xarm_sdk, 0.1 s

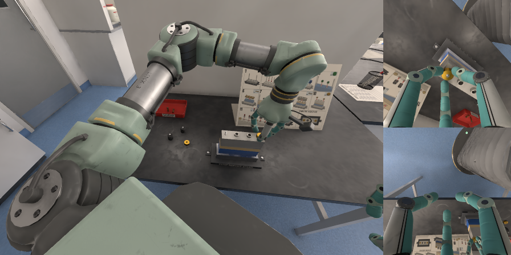R 327 -205 1032, 0 0 -100, 0 100 0, 41, tips 0 -29 146, 24 14 146, -24 14 146. L 489 45 967, 0 0 -100, -99 -14 0, 25, tips 0 19 147, 16 -8 146, -18 -16 147. Base. Head 37 46. Camera 91 47 1331, 55 42 -72, 60 -80 0
right.set_servo_cartesian([326.6, -204.9, 1031.7, -180.0, -0.1, -180.0])
right.set_gripper_position(242)
right.move_thumb(0.0, -28.7, 146.2)
right.move_index(24.3, 14.0, 146.4)
right.move_middle(-24.3, 14.0, 146.5)
left.set_servo_cartesian([489.1, 44.6, 966.8, 179.9, 0.1, -81.8])
left.set_gripper_position(147)
left.move_thumb(0.0, 18.8, 146.7)
left.move_index(15.9, -7.8, 146.4)
left.move_middle(-17.9, -16.5, 147.3)
base.move(0.0, 0.0, 0.0)
head.move(36.8, 45.8)

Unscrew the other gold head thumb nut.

right.set_servo_cartesian([326.5, -204.5, 1031.8, -180.0, -0.1, -180.0])
right.set_gripper_position(244)
right.move_thumb(0.0, -28.9, 146.2)
right.move_index(24.5, 14.2, 146.5)
right.move_middle(-24.5, 14.2, 146.5)
left.set_servo_cartesian([488.1, 44.9, 965.5, 179.9, 0.1, -58.7])
left.set_gripper_position(2)
left.move_thumb(0.0, 10.4, 142.2)
left.move_index(4.9, -2.4, 140.4)
left.move_middle(-5.0, -2.4, 140.9)
base.move(0.1, 0.1, 0.0)
head.move(36.7, 45.8)
